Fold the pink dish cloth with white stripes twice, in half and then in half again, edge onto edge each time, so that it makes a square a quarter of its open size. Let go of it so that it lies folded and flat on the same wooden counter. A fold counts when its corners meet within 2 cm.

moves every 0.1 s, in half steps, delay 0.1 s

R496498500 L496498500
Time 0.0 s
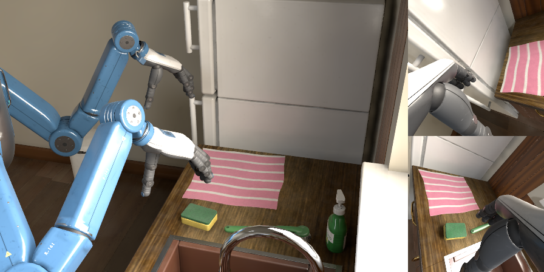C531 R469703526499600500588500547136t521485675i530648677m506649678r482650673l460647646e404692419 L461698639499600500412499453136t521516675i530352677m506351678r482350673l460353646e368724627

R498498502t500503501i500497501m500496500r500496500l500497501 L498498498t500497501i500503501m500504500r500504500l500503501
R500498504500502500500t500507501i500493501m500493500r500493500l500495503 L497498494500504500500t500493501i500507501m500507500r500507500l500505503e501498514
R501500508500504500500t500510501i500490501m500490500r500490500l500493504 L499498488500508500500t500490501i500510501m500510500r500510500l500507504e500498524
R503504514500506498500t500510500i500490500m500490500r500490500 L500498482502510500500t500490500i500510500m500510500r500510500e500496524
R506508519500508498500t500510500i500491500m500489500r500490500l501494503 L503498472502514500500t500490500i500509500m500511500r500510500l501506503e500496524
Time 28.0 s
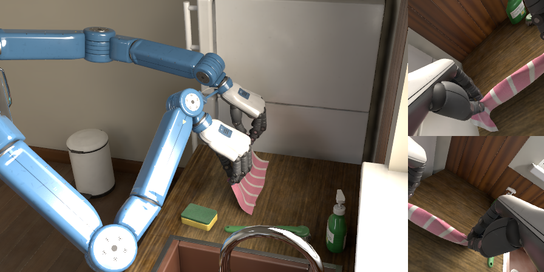C531 R509722560504599510596499473000t520556677i530569678m506570678r482570673l460573655e431713471 L525724612504599510404501528000t522443678i530424679m505429678r482430672l461427655e396657670

R436540523490502505500 L434540523490502505500e469530549
R440544520492502505500 L438542520490502505500e468528543
R442546520492502505500 L440544520492502505500
R442548520492502505500 L442544520492502505500
R444548522492500503500 L442544520492502505500
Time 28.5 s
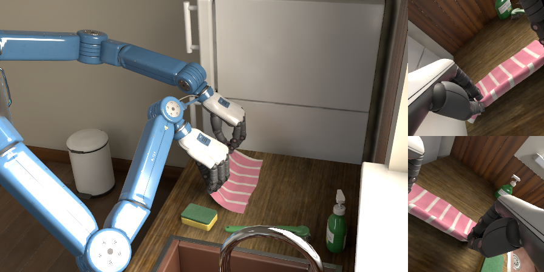C531 R493734565501600503596500470000t520556677i530569678m506570678r482570673l460573655e425720474 L509736617503600504404501529000t522443678i530424679m505429678r482430672l461427655e385665685

R447546517e483518510 L446540520
R453540515496500502500e484516506 L451536517496500504500
R467526511 L465526512
R477516508 L479516506
R488506503 L490506503
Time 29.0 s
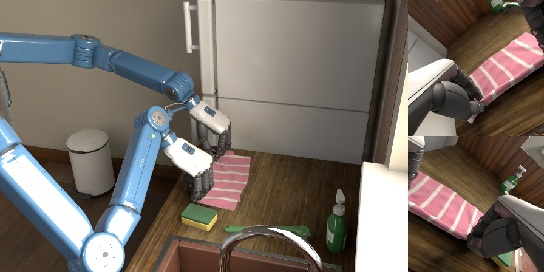C531 R483744568500600500595500470000t520556677i530569678m506570678r482570673l460573655e421723475 L499744621501600501405501530000t522443678i530424679m505429678r482430672l461427655e378670691

hold
hold
hold
hold
Ri500495498
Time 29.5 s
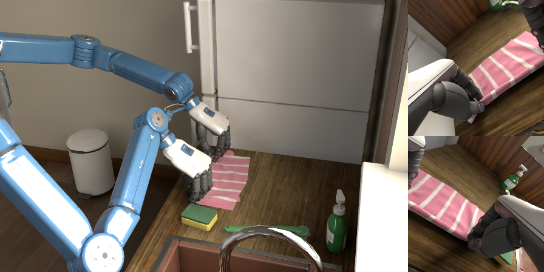C531 R482744568500600500596500470000t520556677i530569678m506570678r482570673l460573655e421724475 L498745621500600501405500530000t522443678i530424679m505429678r482430672l461427655e378671692

Rt502508497i500501500m500502499r500504500l500504500 Lt500490496i500505498m501499499r500496501l499496500
Rt501498499i500510502m500511500r500509500l501508500 Lt500502498i500494500m500490500r500490500l500493500
Rt501490500i501518502m500512500r500516501l500515500 Lt500510499i500491499m500488500r501489500l498485500
Ri501516501m500514501r500513500l500511500 Lt500512500i500489499m500486500r501491499l500487500
Rt501493500i500512500r500508500l500509500 Li500493500m500492500r500491500
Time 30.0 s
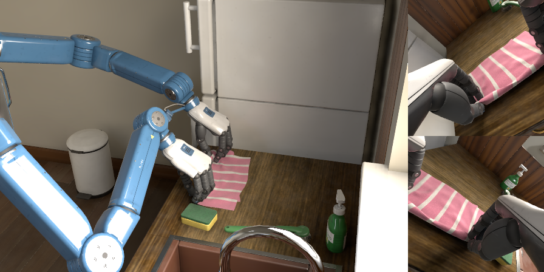C531 R482744568500600500596500470013t521548677i530582679m506583678r482585673l461587655e421724475 L498745621500600501405500530014t522451676i530416678m505416678r483418672l460413655e378671692

Ri499505499m500504500r500503499 L496496500l501496500
hold
hold
hold
Rt500499500i500501500m500501500r500501500l500501500 Lt500502500i500499500m500498500r500498500l500498500
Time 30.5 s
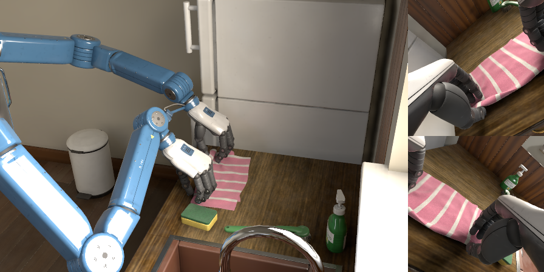C531 R482744568500600500596500470020t522546677i529587678m506587678r482588672l461591655e421724475 L498745621500600501405500530021t522455676i530412678m505412678r482412673l461410655e378671692

R496490500t500495500i500505500m500505500r500504500l500505500 L496490500t500505500i500495500m500495500r500495500l500494500
R494480503t500493500i500507500m500507500r500507500l500507500 L494480503t500506500i500494500m500494500r500493500l500493500
R494468503 L494468503r500495500
R494458505e553452489 L494462503
R498460502t500499500e579418468 L496462502t500501500
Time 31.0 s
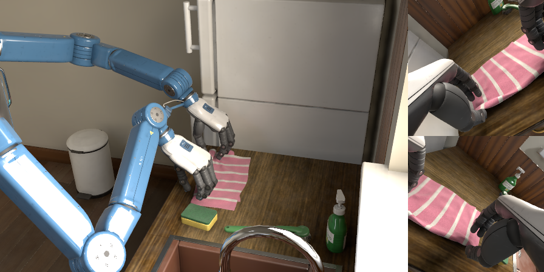C531 R481739569500600501596500470033t521539677i529594678m506594678r482595672l461598655e426720475 L498739621501600501405500530033t522461676i530406678m505406678r482405673l461402655e377668693

R506464495e562432474 L502466500498500500500
R519472490500498502500 L516472496498498500500
R539478484500496502500 L536476494500496500500e531486469
R554484480500496500500 L551482491500496500500e544484453
R560490476500496500500 L559490488500496500500
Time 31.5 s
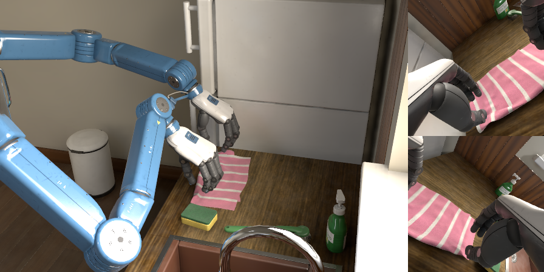C531 R490732566500600500596500472034t521539677i529594678m506594678r482595672l461598655e435708469 L505732620500600500404500528034t521461676i530406678m505406678r482405673l461402655e383664689

R560496476 L559496490
R554502478 L553500491
R548506481 L548504493
R543508484 L542510494
R533510489 L534510495
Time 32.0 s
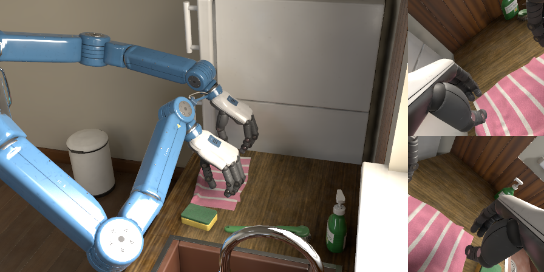C531 R505734560499600499596501473034t521539677i529594678m506594678r482595672l461598655e436704466 L520734617499600499404499527034t521461676i530406678m505406678r482405673l461402655e392664675

R521508492 L520508496
R510504495 L508504499
hold
hold
hold
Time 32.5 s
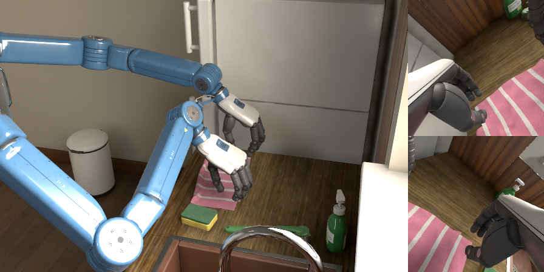C531 R508735559500600500596500473034t521539677i529594678m506594678r482595672l461598655e436704465 L523735617500600500404500527034t521461676i530406678m505406678r482405673l461402655e393665672

L498498498
hold
hold
hold
hold
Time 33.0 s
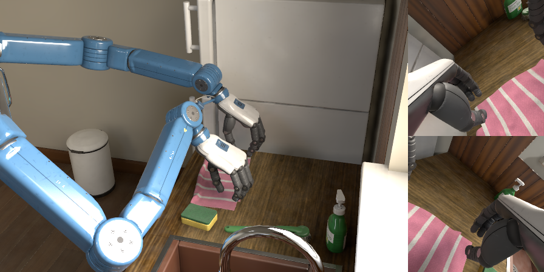C531 R508736559500600500596500473034t521539677i529594678m506594678r482595672l461598655e436704465 L524736617500600500404500527034t521461676i530406678m505406678r482405673l461402655e394665671

R496496502 L494496503
hold
L496496500
hold
hold
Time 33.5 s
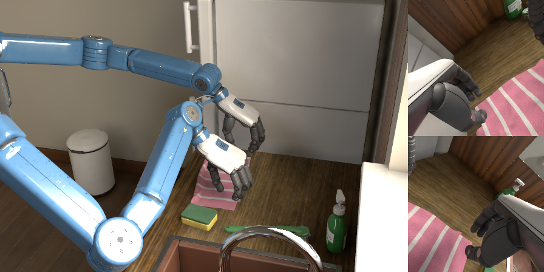C531 R508735559500600500596500473034t521539677i529594678m506594678r482595672l461598655e436704465 L523735617500600500404500527034t521461676i530406678m505406678r482405673l461402655e393665672

R498498500 L498498502
R502510500500498500500 L507508505
R506524497 L517520508500498500500
R506536497 L519534508500498502500
R504542498500498502500 L515540509
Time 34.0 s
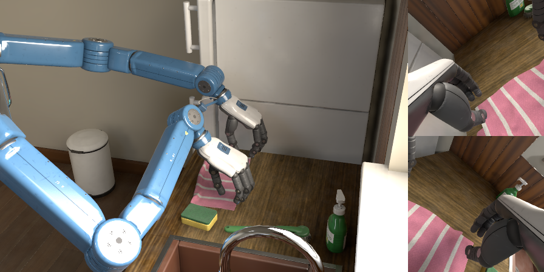C531 R510740558500600500597500474034t521539677i529594678m506594678r482595672l461598655e435705464 L527740618499600500403499526034t521461676i530406678m505406678r482405673l461402655e395666667

R500540498 L506540503500498498500
R496532500 L500534502
R494520503 L494524501
R494514501 L492518503502500500500i500498500
R496510500500500500500 L494514503
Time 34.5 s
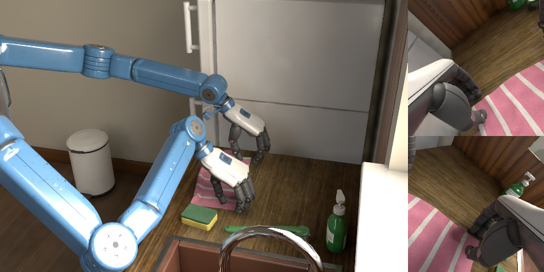C531 R510747558500600500597500475034t521539676i529595678m506594678r482595672l461598655e433707464 L528746618500600499403500525033t521460676i530406678m505406678r482405673l461402655e396670663

L496512502
Ri501499500
R498508502t500499500 L494510503
L494508503t500501501i500499501
R496506502
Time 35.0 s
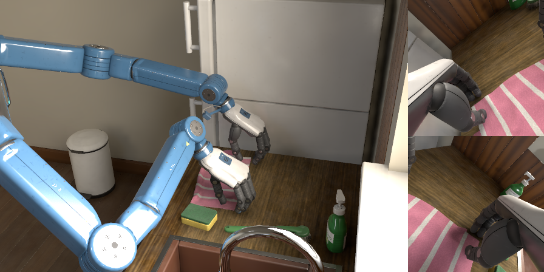C531 R510747558500600500597500475034t521538676i530593678m506594678r482595672l461598655e433707464 L528746618499600500403500525033t521460676i530406678m505406678r482405673l461402655e396670663

Ri500501500 Lt500502501
hold
hold
Rt500503500i500497500m500497500r500497500l500496500 L496508502t500497500i500503500m500503500r500503500l500504500
R500506500t500504500i500496500m500495500r500496500l500495500 L498508502t500495500i500505500m500504500r500505500l500505500
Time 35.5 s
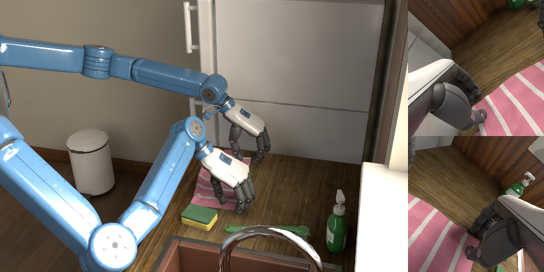C531 R510747558500600500597500475034t521538676i530594678m506594678r482594672l461597655e433707464 L528746618499600500403499525032t521461677i530407678m505407678r482406673l461403655e396670663

R502506500r500496500l500495500 L500508502t500494500i500505500m500505500l500506500
R504506500t500505500i500495500m500495500r500496500l500495500 L502508502t500494500i500506500m500505501r500505500l500506500
R504506500i500496500m500495500r500496500l500494500 L502508502t500494500i500506500m500505501r500505500l500506500
R504506498t500506500i500496500m500495500r500496500l500494500 L502508502t500493500i500506500m500505500r500505500l500506500
R504506498t500507500i500495500m500495500r500496500l500494500 L502508500t500492499i500507499m500506499r500505500l500506500
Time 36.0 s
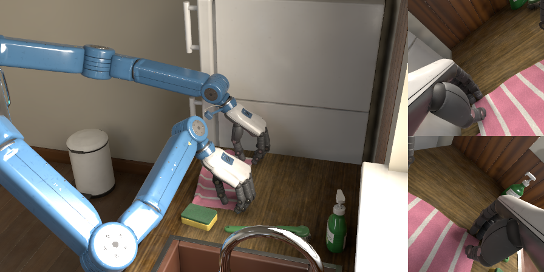C531 R511747558499600500597501475025t521540677i530587678m506585678r482588672l461587655e433707464 L530746618499600500403499525018t521454678i530414679m505415678r482414673l460413655e397669660

R506506497t500508499m500495500r500496500l500494500 L502508500t500492499i500507499m500506499r500505500l500506500
R508506497t500510499i500495500m500495500r500495500l500494500 L502506500t500491499i500506500m500505500r500505500l501506500
R508506497t501509499i500495500m500495500r500495500l500494500 L504506502i500504500m500505500r500505500l501506500
R506506497t501508499i500495500m500495500r500495500l501494500 L504506500t500493499i500505500m500505500r500505500l500506500
R504506498t501508499i500495500m500495500r500495500l501494500 L504506500t500493499i500505500m500505500r500505500l500506499
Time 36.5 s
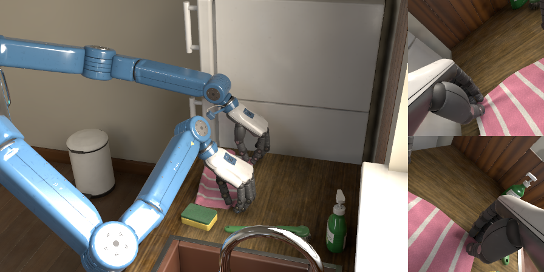C531 R513747558499600500597502475011t521546677i530579678m506577678r482580673l461578655e434707464 L531746618498600500403498525003t521448677i530423678m505424678r482422673l461423656e398669657

R504506498t501508499i500495500m500495500r500495500l500495500 Lt501493499i500505500m500505500r500505500
Rt500508499i500495500m500495500r500495500 Lt501493500i500506500m500505500r500505500
Rt500508500i500495500m500495500r500495500 Lt501493500m500504500r500505500l500501500
Rt500508499i500494499r500495500 Lt501492499
Rt500509499 Lt501491497i500503499m500502499
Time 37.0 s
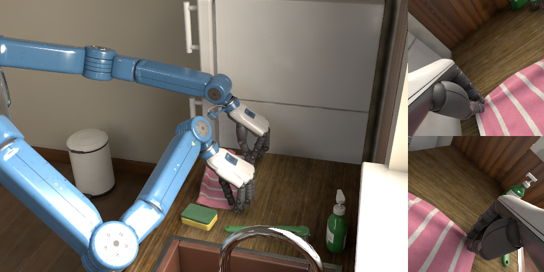C531 R514747557499600500597501475000t521552678i530572678m506570678r482572673l460573655e434707464 L532746617499600500403499525000t520444678i530430678m505430678r482430673l461427655e399669657

R500506498t500510499 L498508502t502486495i499505498m501503498
Rt501506498i500499499 Lt502482494i499507498m501504498
Rt501512497i499495499m500498499
Rt502517494i499492497m500497498
Rt502519494i499490497m500496498
